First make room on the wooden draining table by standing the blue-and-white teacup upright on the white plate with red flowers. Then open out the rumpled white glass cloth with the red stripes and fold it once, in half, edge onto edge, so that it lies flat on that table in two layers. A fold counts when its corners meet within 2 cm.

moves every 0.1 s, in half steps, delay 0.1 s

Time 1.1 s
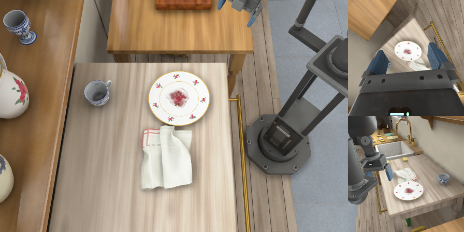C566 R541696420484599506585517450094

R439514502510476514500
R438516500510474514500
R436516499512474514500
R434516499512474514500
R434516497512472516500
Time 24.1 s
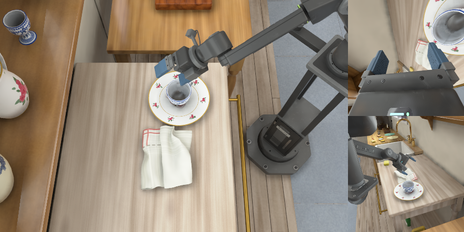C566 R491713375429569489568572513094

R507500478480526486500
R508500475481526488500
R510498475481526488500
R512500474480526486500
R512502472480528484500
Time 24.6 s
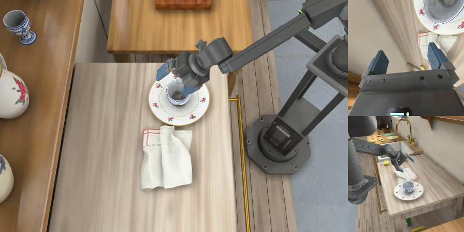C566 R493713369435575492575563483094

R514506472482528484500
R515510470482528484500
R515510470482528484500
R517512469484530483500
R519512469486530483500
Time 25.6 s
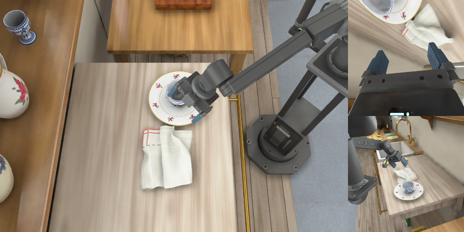C566 R503719353457590496565528429094

R524514470491528481500
R525512469492528483500
R525512469492526485500
R524510472492524485500
R524506472494524485500
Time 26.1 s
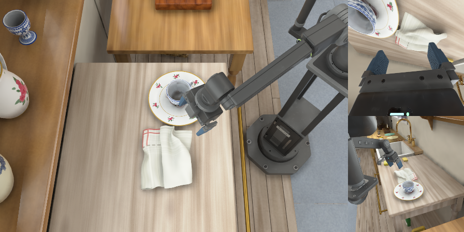C566 R509722345471596498548513413094

R524504474495524487500
R524504474495522489500
R523504476495520489500
R523504476497520488500
R523504476497520488500
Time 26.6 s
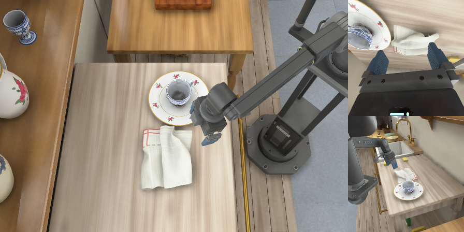C566 R516723338482598498529504405094

R523502474497520488500
R523502476499518488500
R523502478499518488500
R523502478500516490500
R522500478500516490500
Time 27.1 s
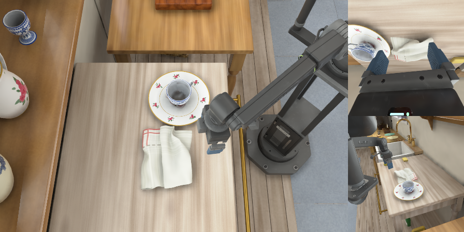C566 R522724331492600499512500401094

R522500480500516490500
R521498483500516492500
R519500483500514492500
R512500489
hold
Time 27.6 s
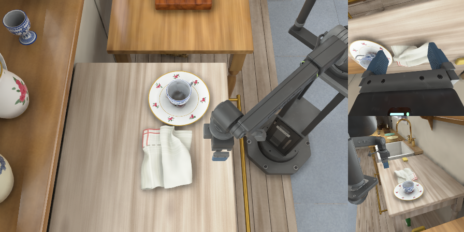C566 R527724326500600500499500400094

R500500500500500500500
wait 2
R496504499500492502500
R490510500502482501496
R487512499502476501500
R485514499503474503494
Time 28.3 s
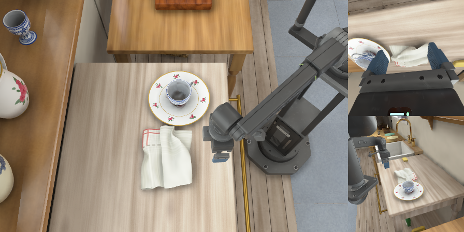C566 R526725326499600501507501400094

R485514497503472503504
R485516497503470503490
R485516497503466503497
R484518500503466503495
R481518498505464505500
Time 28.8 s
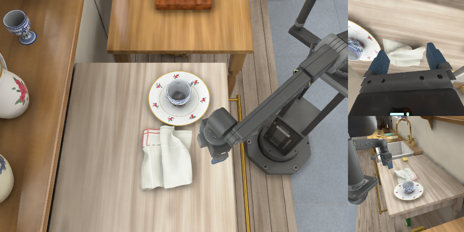C566 R522729326496600503535504406088

R481518498505462505490
R483520496503462503496
R481520496503462503494
R479520497505462505500
R479520497505460505497
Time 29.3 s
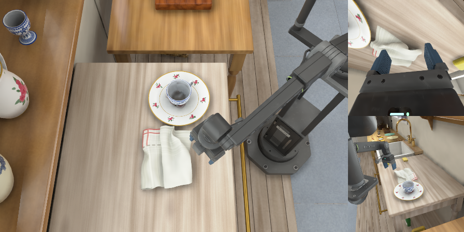C566 R517734325491599504564509424081

R481522496503460505500
R481520498503460505493
R481520498503462503500
R481518496505464503500
R483518496505464503500
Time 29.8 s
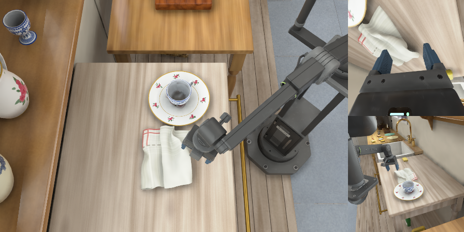C566 R512739324486599504586514452074

R483518496503464505496
R483516498503466503500
R485516497503470503500
R485514497503472503500
R485514497503472503496
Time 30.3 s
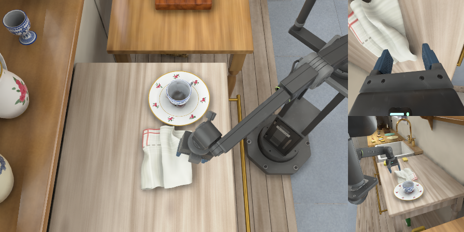C566 R507744323481598502596519481070

R487512499503474503500
R489512498502480501500
R494508499500488502500
hold
hold
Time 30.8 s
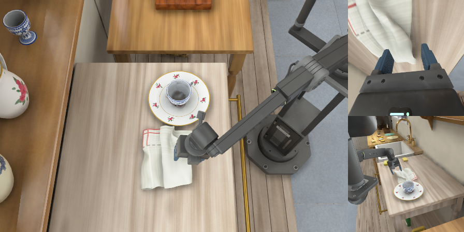C566 R505747323479598500598521499066

hold
R500506498
R498512499
R498516500
R496518501
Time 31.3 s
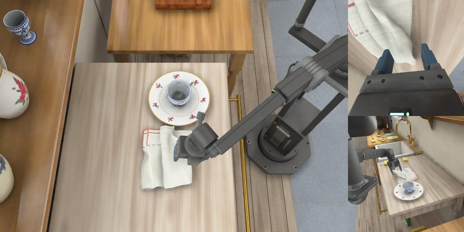C566 R505748323479598500598521499066

R496522501
R496522501
R496522499
R496522499
R498522499
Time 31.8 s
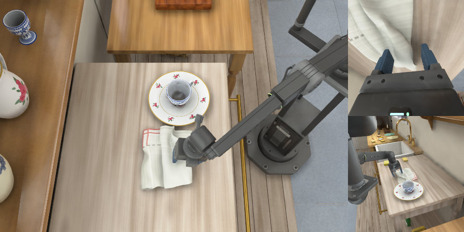C566 R504754323479598500598521498066

R498518500
R498518500
R498514500
R498508500
hold
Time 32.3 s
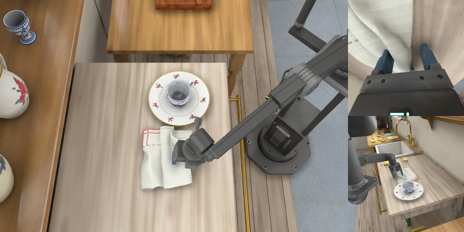C566 R503758323479598500598521498066

hold
R498504500500500500492
hold
hold
hold
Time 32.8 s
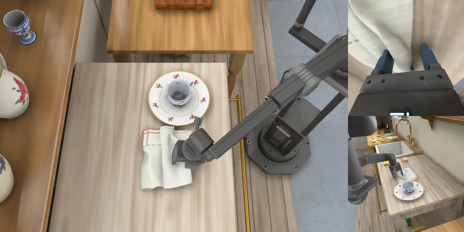C566 R503758323480598500598520498066

hold
hold
R500502498500500500491
hold
hold
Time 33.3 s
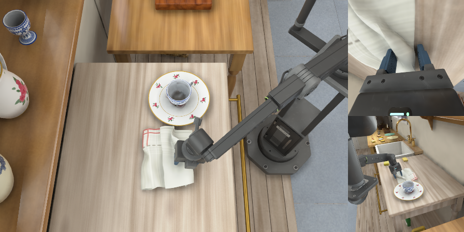C566 R503758323480598500598520498050

hold
R500502500500500500492
hold
hold
hold
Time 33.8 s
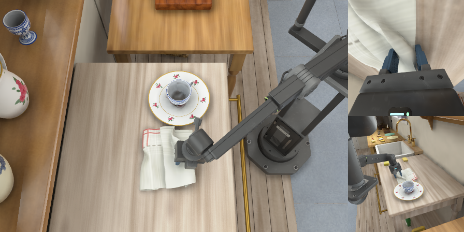C566 R503759323480598500598520498041

R500502500500500500490
R500502500500500500490
hold
hold
R500502500500500500490
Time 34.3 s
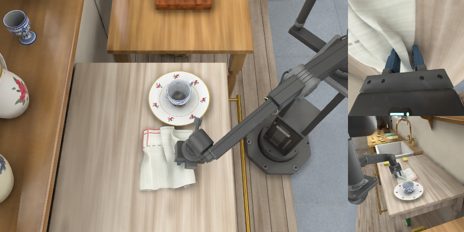C566 R503759323480598500598520498032

R500502500500500500490
R500502500500500500490
hold
hold
R500502500500500500504
R500502500500500500493
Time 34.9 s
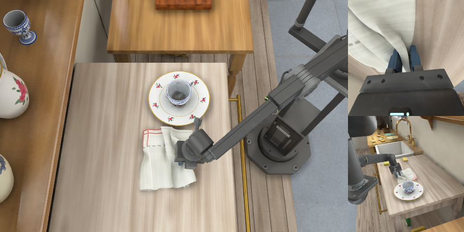C566 R503759323480598500598520498026

R500502500500500500490
R500502500500500500490
R500502500500500500490
hold
hold
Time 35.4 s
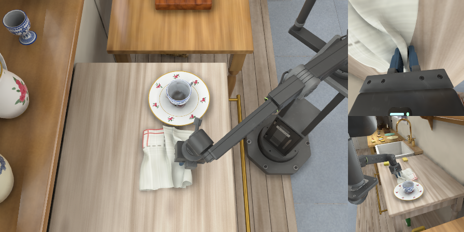C566 R503759323479598500598521498016

R500502500500500500492
R500502500500500500492
hold
hold
R500502500500500500495
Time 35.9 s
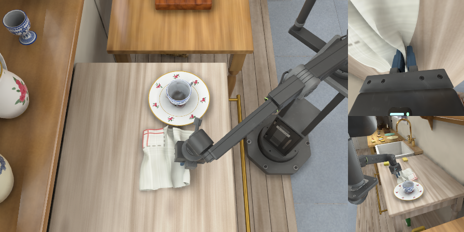C566 R503759323479598500598521498009

R500504500500500500495
R500504500500500500495
hold
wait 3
R500504500500500500490
hold
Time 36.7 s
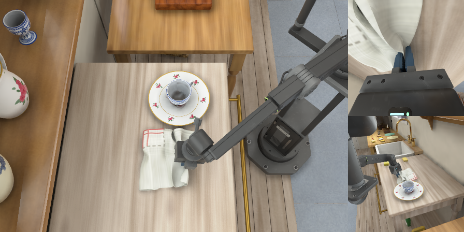C566 R503759323479598500598521498003

hold
hold
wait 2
R502506501
hold
hold
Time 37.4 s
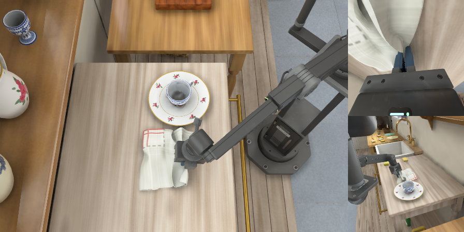C566 R503759323478598500598522498003

R502504501
R502490501
R502474500500500502500
R500462500501500504500
R498460500499500506500
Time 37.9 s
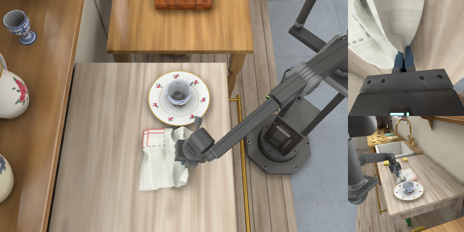C566 R503756323478597500597522498003

R498460500500500508500
R498458499500500508500
R498456499500500508500
R498456500500500510500
R496454501501500512500
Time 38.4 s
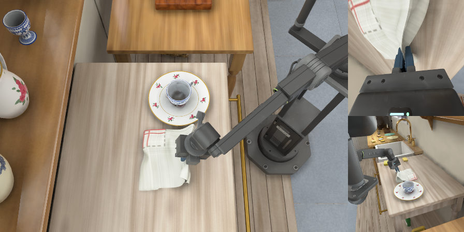C566 R502745323471596500596529498003

R494454499501500512500
R492454500499498515500
R489454498500498518500
R485450499501498520500
R483448498501498520500
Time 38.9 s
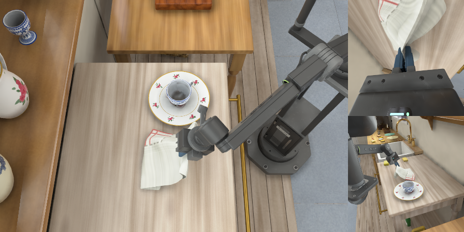C566 R500733323458591500591542499003

R483448498499498521500
R481452498499498523500
R482452500499498523500
R482454500499498523500
R479452499499498521500
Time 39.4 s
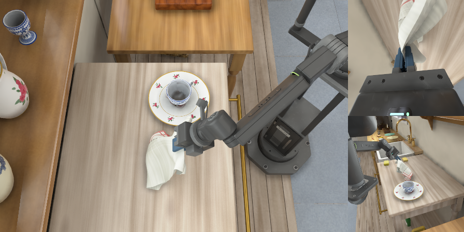C566 R496719323441581499581559501003

R477454499501498520500
R477454499499498521500
R477456499499496521500
R473454498499496521500
R473454498499496521500
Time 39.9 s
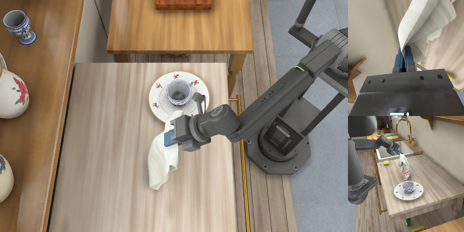C566 R490707323427568497568573503003

R473456498499496521500
R473456498498496519500
R471460499498496519500
R473464498498496519500
R475468498498496517500
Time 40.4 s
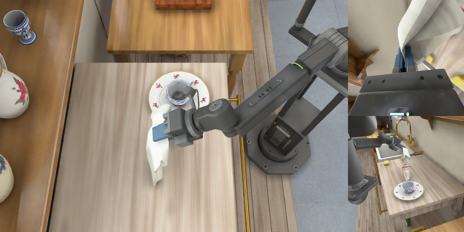C566 R482696322416554493554584504003

R477470499500498516500
R478474501499498515500
R479476499499498513500
R479476499499498513500
R482478500499498513500
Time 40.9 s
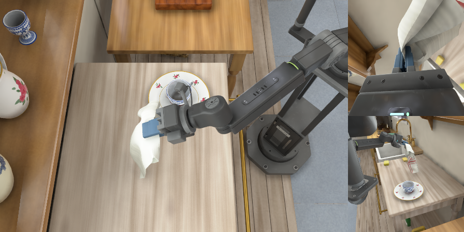C566 R477689322410543491543590504003

R482480500499498513500
R483480498499498513500
R483484498498498511500
R482486500498498509500
R482488500498498509500
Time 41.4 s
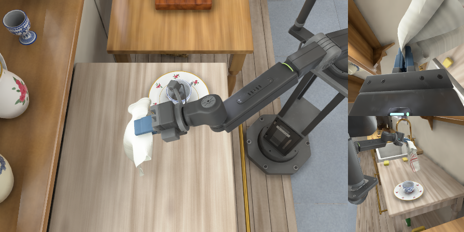C566 R472684322406533489533594504003

R485490499498498509500
R492494500
hold
hold
hold
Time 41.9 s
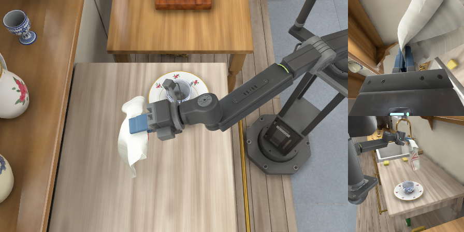C566 R469682322405529488529596503003

hold
hold
hold
hold
hold
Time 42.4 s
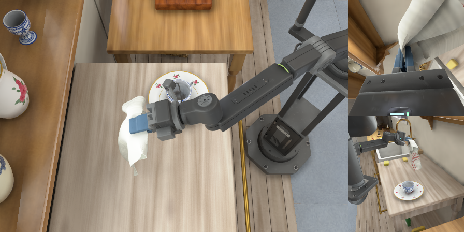C566 R469682322405529488529596503003

hold
hold
hold
hold
hold
